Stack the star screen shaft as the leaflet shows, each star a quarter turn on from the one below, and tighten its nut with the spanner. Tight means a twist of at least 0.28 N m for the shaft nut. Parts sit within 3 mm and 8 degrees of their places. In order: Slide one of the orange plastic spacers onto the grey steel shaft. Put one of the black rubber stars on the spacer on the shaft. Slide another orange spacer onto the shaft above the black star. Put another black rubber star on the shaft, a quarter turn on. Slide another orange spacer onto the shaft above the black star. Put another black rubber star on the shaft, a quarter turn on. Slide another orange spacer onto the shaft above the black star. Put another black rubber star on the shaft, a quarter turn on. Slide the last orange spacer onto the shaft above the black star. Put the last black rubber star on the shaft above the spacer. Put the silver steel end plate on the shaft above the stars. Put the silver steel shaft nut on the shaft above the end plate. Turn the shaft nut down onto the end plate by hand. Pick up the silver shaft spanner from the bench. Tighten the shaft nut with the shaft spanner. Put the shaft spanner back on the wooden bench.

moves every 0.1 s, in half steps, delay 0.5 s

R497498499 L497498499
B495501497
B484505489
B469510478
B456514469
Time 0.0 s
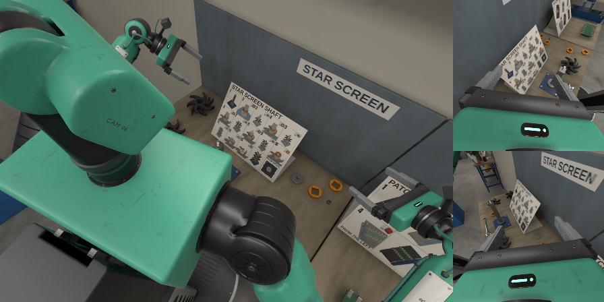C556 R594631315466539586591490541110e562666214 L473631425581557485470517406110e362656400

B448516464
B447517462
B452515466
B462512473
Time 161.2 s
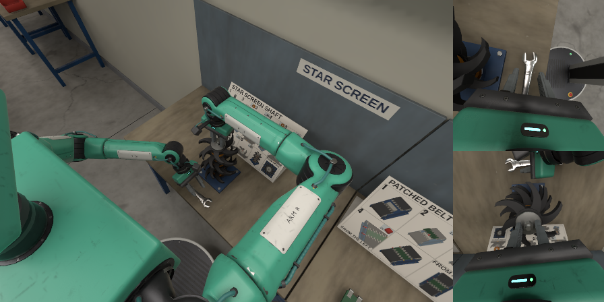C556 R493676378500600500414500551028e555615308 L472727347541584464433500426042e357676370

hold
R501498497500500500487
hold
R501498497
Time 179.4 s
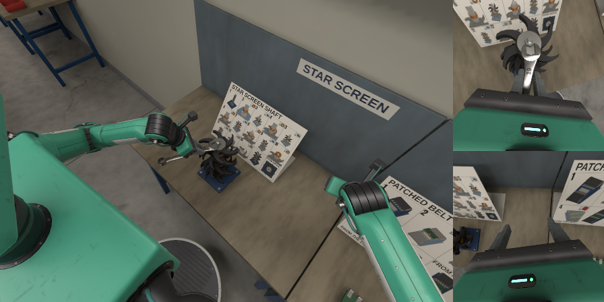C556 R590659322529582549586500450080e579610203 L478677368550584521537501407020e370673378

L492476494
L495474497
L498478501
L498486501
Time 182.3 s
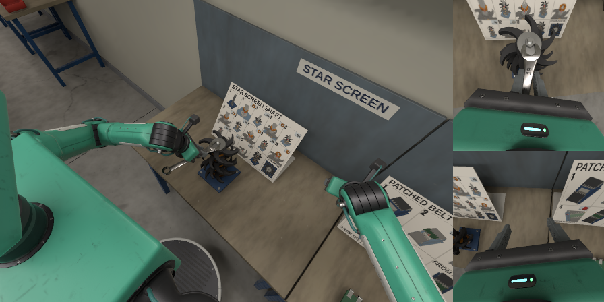C556 R590659323529582549586500450080e579610202 L480677365546583531554501416020e377670381

L502498506500502500500
L506498513500504500500
L509496514500506500500
L506496511
L502498506500502500500
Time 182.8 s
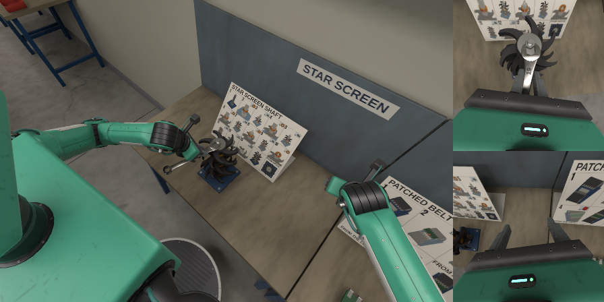C556 R590659323529582549586500450080e579610202 L480677366546583530554501416020e377670382

L501498504500502500500
hold
L501498502
R498498501
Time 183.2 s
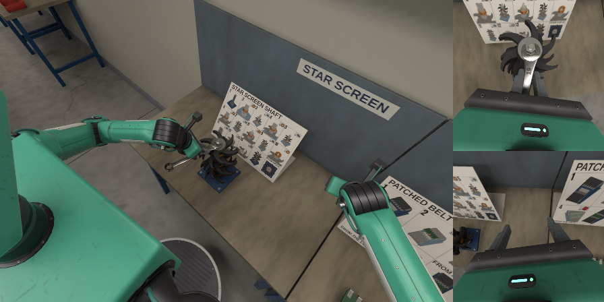C556 R590659323529582549586500450080e579610202 L482677368547583529551501414020e377669383

L497498505502508499500
L496498508502516499500
L495498510501524497500
L494496513501528497500
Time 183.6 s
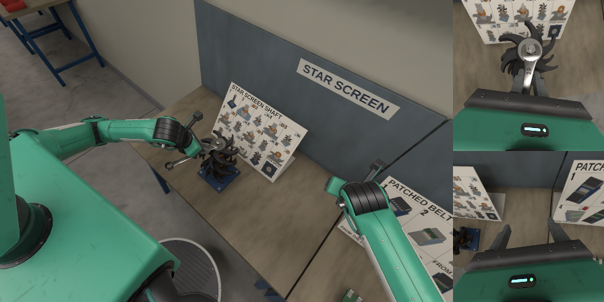C556 R590659322529582549586500450080e579610202 L482677369547584528551501414020e377668383

L494496515502530499500
L495496516502530499500
L497496516502532499500
L497496516502532499500
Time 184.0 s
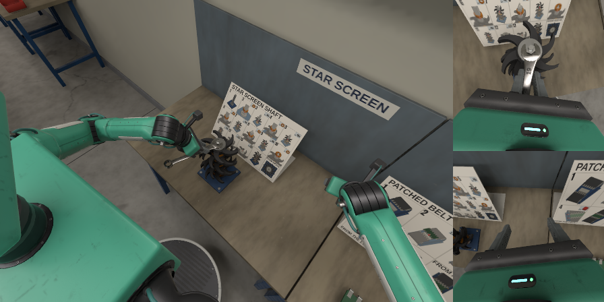C556 R590659323529582549586500450080e579610203 L481677370549584525544501410020e374667384

L499496515501530497500
L499494515501530497500
L501494515501530497500
L501494515501528497500
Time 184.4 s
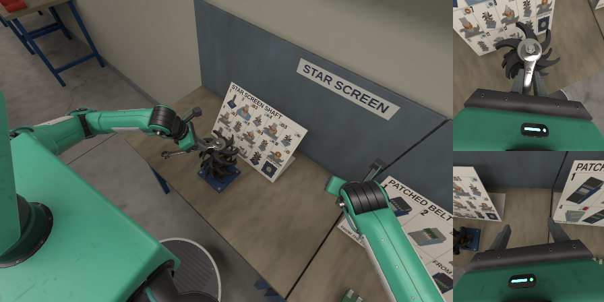C556 R590659323529582549586500450080e579610202 L480677372553584512522500402020e367662387

L502494512501524497500
L503494510501520497500
L503494510501518497500
L502494508501518496500
